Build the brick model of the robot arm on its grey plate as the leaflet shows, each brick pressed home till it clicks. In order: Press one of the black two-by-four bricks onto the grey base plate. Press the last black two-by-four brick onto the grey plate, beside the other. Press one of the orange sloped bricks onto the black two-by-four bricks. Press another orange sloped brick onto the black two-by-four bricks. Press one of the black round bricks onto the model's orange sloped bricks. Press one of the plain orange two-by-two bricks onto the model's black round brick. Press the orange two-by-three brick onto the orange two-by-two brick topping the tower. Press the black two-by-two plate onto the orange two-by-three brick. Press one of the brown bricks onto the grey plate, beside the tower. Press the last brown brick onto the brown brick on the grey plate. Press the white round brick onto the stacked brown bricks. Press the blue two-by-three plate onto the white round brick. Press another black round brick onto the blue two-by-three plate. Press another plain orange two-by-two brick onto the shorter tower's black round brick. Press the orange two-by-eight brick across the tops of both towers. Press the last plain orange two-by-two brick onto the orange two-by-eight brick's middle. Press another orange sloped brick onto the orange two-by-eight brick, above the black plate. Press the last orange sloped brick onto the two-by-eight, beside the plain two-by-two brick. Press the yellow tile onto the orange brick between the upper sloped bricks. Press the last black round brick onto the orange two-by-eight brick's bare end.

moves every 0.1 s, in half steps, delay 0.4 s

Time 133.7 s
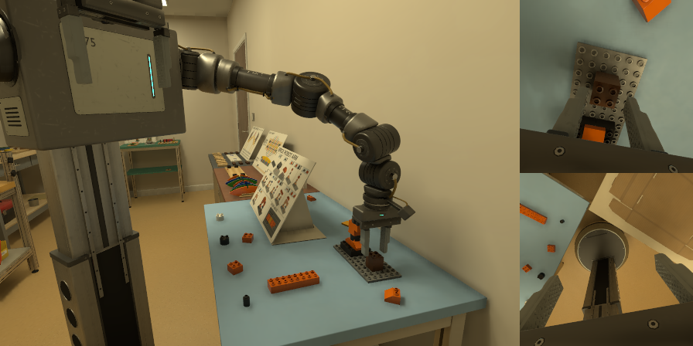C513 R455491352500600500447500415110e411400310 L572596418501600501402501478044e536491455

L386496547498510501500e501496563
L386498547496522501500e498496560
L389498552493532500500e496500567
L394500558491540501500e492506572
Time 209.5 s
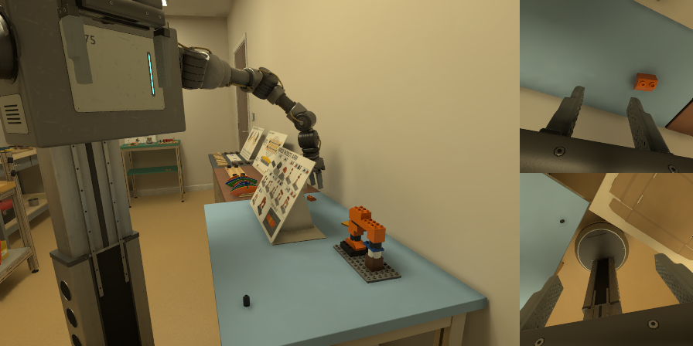C513 R455491352500600500447500415110e411400310 L560589551519598508461500592052e503476550

L497504510502500499500
L500502503
hold
hold
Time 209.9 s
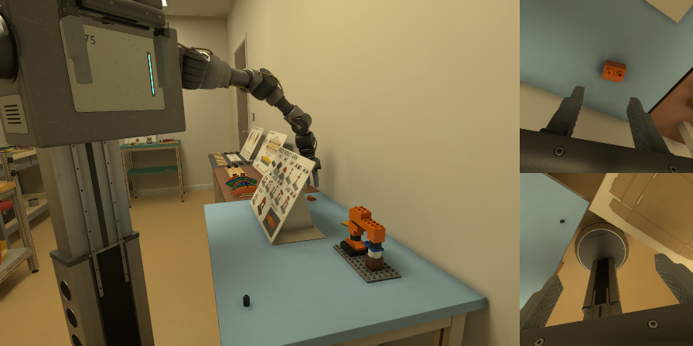C513 R455491352500600500447500415110e411400310 L558591564518598509454500589052e503477550

hold
L499522498
L499546498
L500562500
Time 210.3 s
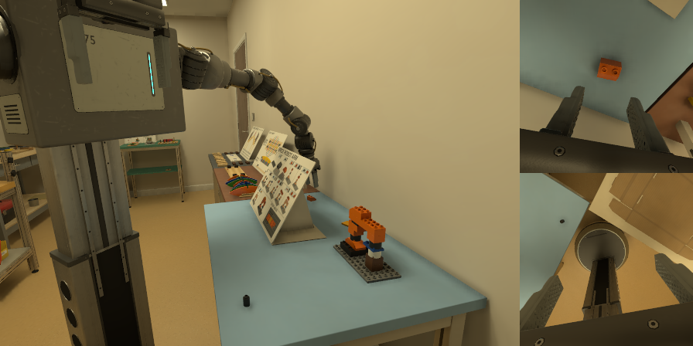C513 R455491352500600500447500415110e411400310 L558592565518598510454500589052e503477550

L501558502
L500548500
L499532498
L499516498
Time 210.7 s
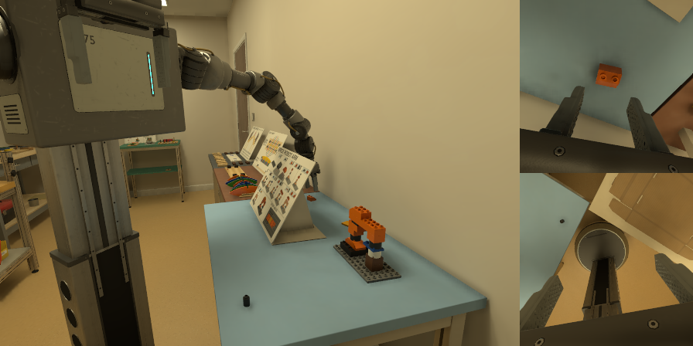C513 R455491352500600500447500415110e411400310 L558598565518598510454500589052e505480548

L497508500
hold
hold
hold
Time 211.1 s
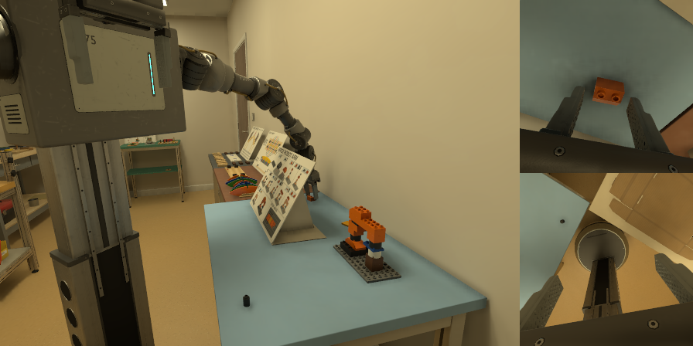C513 R455491352500600500447500415110e411400310 L558606565518598510454500589052e509488543

L501500502500500500468
L500498500
hold
hold
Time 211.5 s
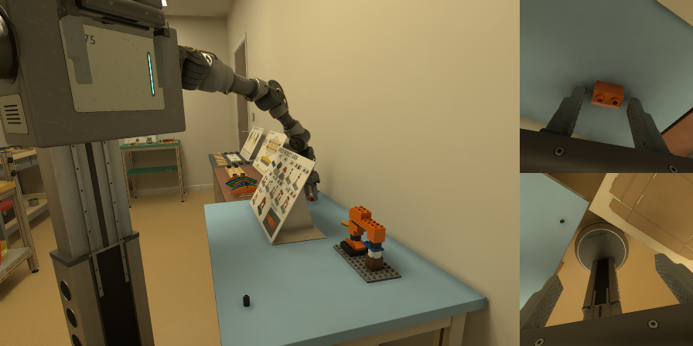C513 R455491352500600500447500415110e411400310 L557607565518598510454500589052e509489543

L500500500
hold
hold
hold
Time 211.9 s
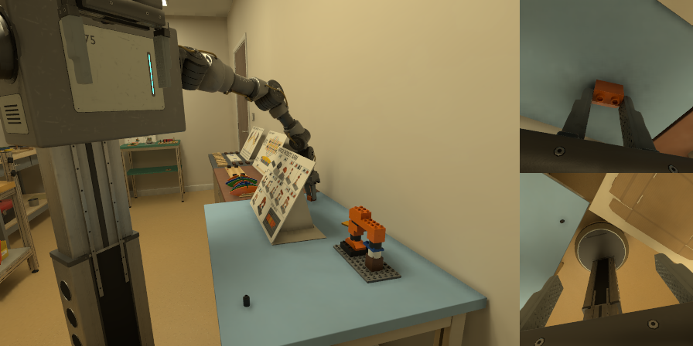C513 R455491352500600500447500415110e411400310 L557607565518598510454500589032e509489543

L500478500
L501456494
L506434474
L512430445500504500500
L519438416500516500500
L522452393498528501500
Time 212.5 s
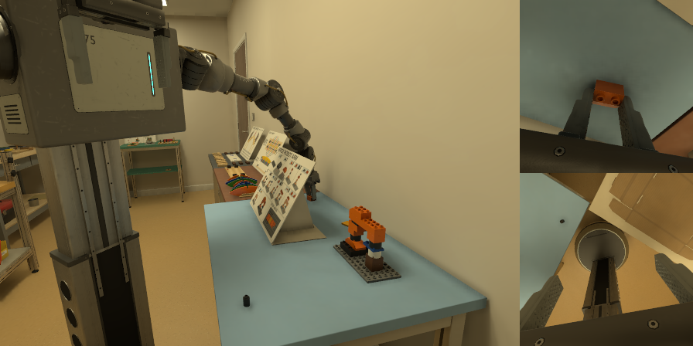C513 R455491352500600500447500415110e411400310 L558606565518598510454500589031e508488543

L523466383500536503500
L523470381500540500500
L520470380500544500500
L519466381500546500500
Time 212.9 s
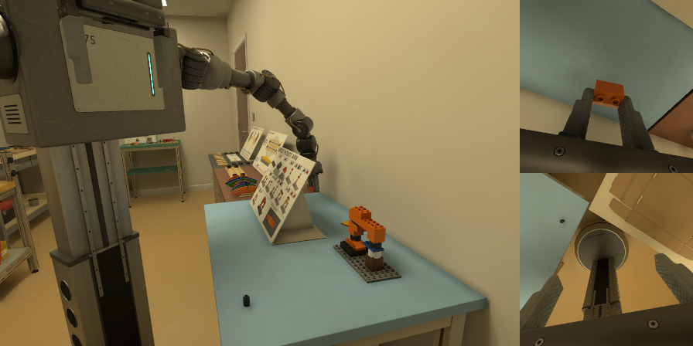C513 R455491352500600500447500415110e411400310 L560593556519598509458500591031e505478548

L514464382498548501500
L510460380498552501500
L507458385500552500500
L504458384500554500500e532492470
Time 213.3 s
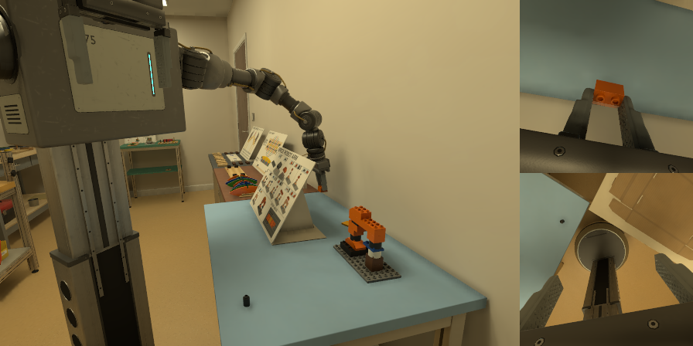C513 R455491352500600500447500415110e411400310 L564587535521598505480500598031e507477547

L504458384500554500500
L504458382500556500500
L502462381501554502500
L500466380500554503500
